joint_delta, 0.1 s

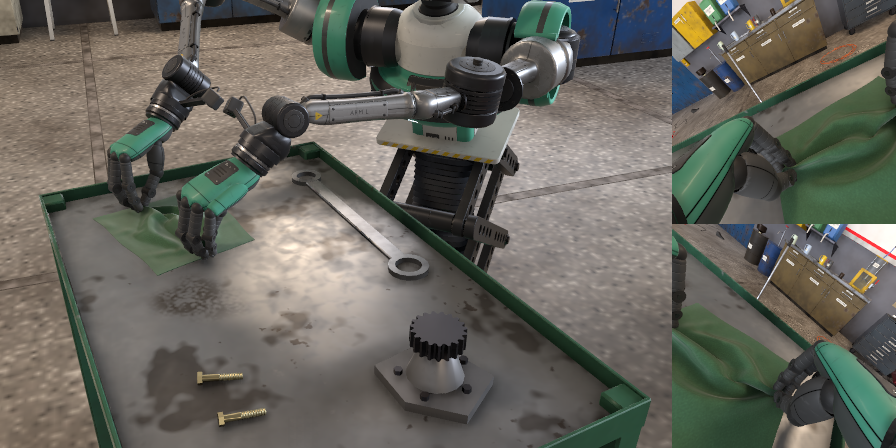R joints -27 133 32 99 65 -39 87, 687 -296 854, 23 8 -97, 92 -34 19, 0, tips 15 42 122, 20 53 125, 4 53 124, -13 49 121, -28 52 109. L joints 108 -8 -83 33 76 -47 21, 754 -134 856, 9 -19 -98, -90 41 -16, 0, tips 16 -37 124, 21 -51 126, 4 -51 125, -12 -50 122, -28 -49 109. Torso joints 111. Camera 1445 424 1357, -79 -38 -48, -43 90 -1

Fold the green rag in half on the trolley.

R497502500495506502496500t503519492i499487494m501496499r500499500l500499500 L498495500491499504495501t499498500i500504499m500504500r500503500l500500500
